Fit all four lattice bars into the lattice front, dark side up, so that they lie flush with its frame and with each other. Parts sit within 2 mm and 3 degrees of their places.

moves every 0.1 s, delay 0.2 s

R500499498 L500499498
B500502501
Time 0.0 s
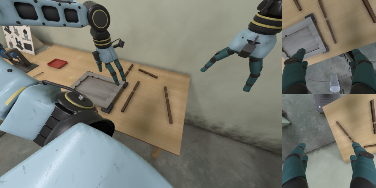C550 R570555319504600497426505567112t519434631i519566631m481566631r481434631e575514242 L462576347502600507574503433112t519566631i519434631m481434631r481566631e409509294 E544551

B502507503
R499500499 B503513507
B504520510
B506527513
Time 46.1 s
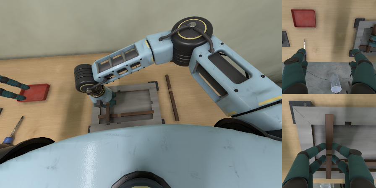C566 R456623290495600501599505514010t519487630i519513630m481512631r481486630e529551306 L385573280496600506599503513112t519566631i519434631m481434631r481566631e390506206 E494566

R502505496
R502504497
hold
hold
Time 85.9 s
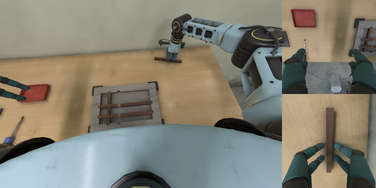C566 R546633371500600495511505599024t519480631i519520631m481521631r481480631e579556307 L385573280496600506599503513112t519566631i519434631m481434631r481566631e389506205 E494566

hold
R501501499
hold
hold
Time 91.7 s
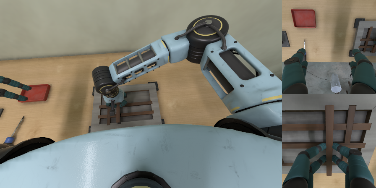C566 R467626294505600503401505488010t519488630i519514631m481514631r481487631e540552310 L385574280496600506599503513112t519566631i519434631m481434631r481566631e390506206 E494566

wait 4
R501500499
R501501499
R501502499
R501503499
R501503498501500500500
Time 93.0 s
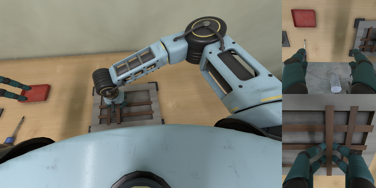C566 R467627294505600504401505487010t519488630i519514631m481514631r481487631e539552310 L385574280496600506599503513112t519566631i519434631m481434631r481566631e390506206 E494566

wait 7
R502500499
R502501499
R502501498
R501501498
hold
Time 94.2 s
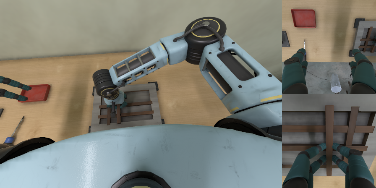C566 R468628293505600504401505487010t519488630i519514631m481514631r481487631e539553310 L385574280496600506599503513112t519566631i519434631m481434631r481566631e390506206 E494566

hold
R501501499
hold
hold
hold
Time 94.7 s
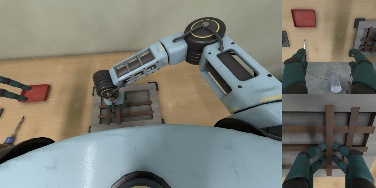C566 R468628293505600504401505487010t519488630i519514631m481514631r481487631e539553310 L385574280496600506599503513112t519566631i519434631m481434631r481566631e390506206 E494566

R501499499
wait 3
R502500498
hold
R501500498
R501500498
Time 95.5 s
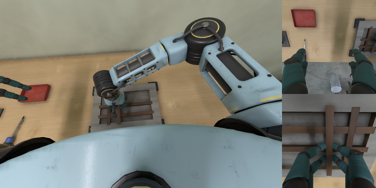C566 R468628293505600504401505487010t519488630i519514631m481513631r481487631e539553310 L385574280496600506599503513112t519566631i519434631m481434631r481566631e390506206 E494566

hold
R501500498
R501501498
hold
Rt500511496
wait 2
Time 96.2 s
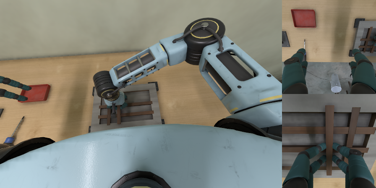C566 R468629293505600504401505487010t519488630i519514631m481514631r481487631e539553309 L385574280496600506599503513112t519566631i519434631m481434631r481566631e390506206 E494566

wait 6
R501501498
hold
R501502499
R501502499
R501503499500500500500
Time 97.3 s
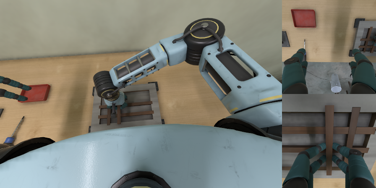C566 R468629293505600504401505487010t519488630i519514631m481513631r481487631e539553309 L385574280496600506599503513112t519566631i519434631m481434631r481566631e390506206 E494566

R500503499
R501503499
R501503499
hold
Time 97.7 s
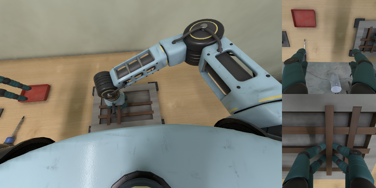C566 R468630293505600504401505487010t519487630i519514631m481513631r481487631e538554309 L385574280496600506599503513112t519566631i519434631m481434631r481566631e390506206 E494566

R501503498499500500500
R501502499
R501502499
hold
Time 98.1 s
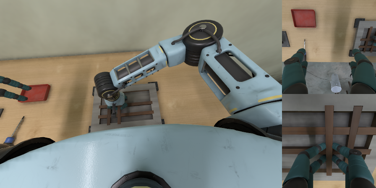C566 R467631293505600503401505487010t519487631i519514630m481513630r481487631e538555309 L385574280496600506599503513112t519566631i519434631m481434631r481566631e390506206 E494566

R501501499
hold
hold
hold
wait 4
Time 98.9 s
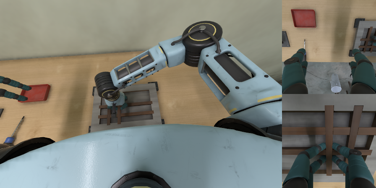C566 R467632293505600502401505487010t519487631i519514630m481513630r481487631e538555309 L385574280496600506599503513112t519566631i519434631m481434631r481566631e390506206 E494566

Rt500506498i500488495m500489495r500511495
Rt500499500i500499500m500499500r500499500
R502501500t500498500i500502500m500502500r500498500
Rt500496500i500504500m500504500r500496500
Rt500496500i500505500m500504500r500496500
hold
Rt500497500i500504500r500497500
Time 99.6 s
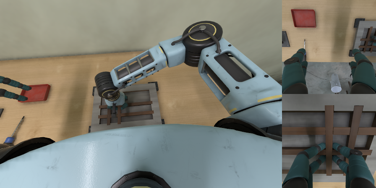C566 R468632293505600502401505487015t519485630i519516630m481516631r481484631e539555309 L385574280496600506599503513112t519566631i519434631m481434631r481566631e390506206 E494566

Rt500497500
Rr500498500
Ri500502501m500501500
Rt500499501i500502501
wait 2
R501499499
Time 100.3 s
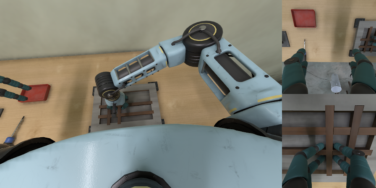C566 R468632293505600502401505487022t519481631i519520630m481519631r481481631e539555309 L385574280496600506599503513112t519566631i519434631m481434631r481566631e390506206 E494566

R501498499r500500501
R501494499r500501500
R501490499i500499500r500499500
R501485499i500499500
R501481499m500501500r500499500
R501478500
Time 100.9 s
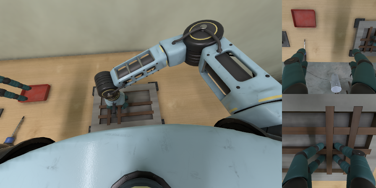C566 R468630293505600503401505487024t519481631i519520631m481519631r481481631e539554309 L385574280496600506599503513112t519566631i519434631m481434631r481566631e390506206 E494566

R501476501
R501476500
R501477500
R501480499
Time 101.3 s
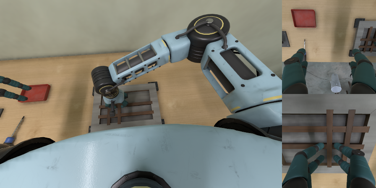C566 R468623293505600503401505487023t519481631i519520631m481519631r481480631e540551310 L385574280496600506599503513112t519566631i519434631m481434631r481566631e390506206 E494566

R501484498
R500488498
R501492498
hold
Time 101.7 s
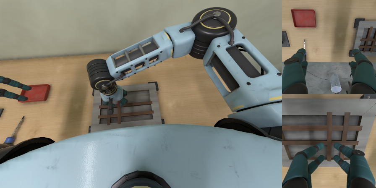C566 R468616293505600503401505487023t519481631i519520631m481520631r481480631e541547310 L385574280496600506599503513112t519566631i519434631m481434631r481566631e390506206 E494566

hold
hold
hold
R501498499t500488500i500512500m500512500r500488500
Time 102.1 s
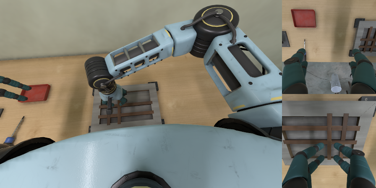C566 R468614293505600503401505487023t519481631i519520631m481520631r481480631e541546310 L385574280496600506599503513112t519566631i519434631m481434631r481566631e390506206 E494566

R501496499500502500500t500476500i500524500m500524500r500476500
R501492500500503500500t500467500i500534500m500534500r500467500
R503488501500505500500t500467500i500534500m500534500r500467500
R508484502500506500500i500523500m500523500r500477500
R514480504500508500500t500487499i500515499m500515499r500485499
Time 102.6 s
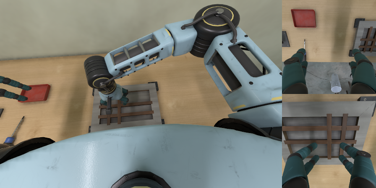C566 R468613293505600502401505489077t519452632i519545632m481545632r481454632e541546310 L385574280496600506599503513112t519566631i519434631m481434631r481566631e390506206 E494566

R521477506500509500500r500492499
R527476508500510500500
R534476510500511500500e536485501
R541477512499512500500
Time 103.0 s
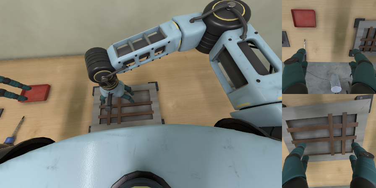C566 R473606295505600502400505498112t519434631i519565631m481565631r481435631e548542311 L385574280496600506599503513112t519566631i519434631m481434631r481566631e390506206 E494566

R547479514499513500500
R551480516499513500500
R554484517499514499500
R556487518499514499500
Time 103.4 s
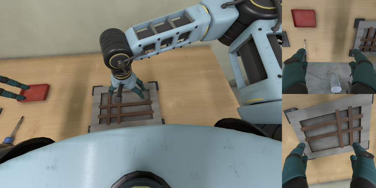C566 R484598298504600501401504510112t519434631i519566631m481566631r481434631e559537311 L385573280496600506599503513112t519566631i519434631m481434631r481566631e390506206 E494566

R556488518500514499500
R555489517500514499500e553496478
R553490516500513499500
R550492515499513499500
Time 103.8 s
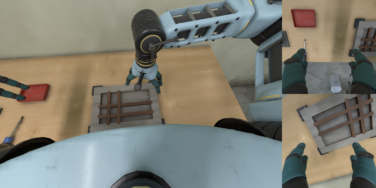C566 R505593305504600500404504528112t519434631i519566631m481566631r481434631e584536304 L385573280497600506599503513112t519566631i519434631m481434631r481566631e390506206 E494566

R546493514499512499500
R542495513499512499500
R538496511500510499500
R533498509500509499500
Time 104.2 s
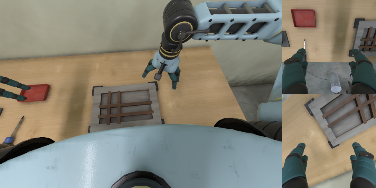C566 R521591310504600498409504542112t519434631i519566631m481566631r481434631e598537296 L385573280496600506599503513112t519566631i519434631m481434631r481566631e389506206 E494566

R527498507500508499500
R521498506500507499500
R515497504500505499500
R510497503500504499500
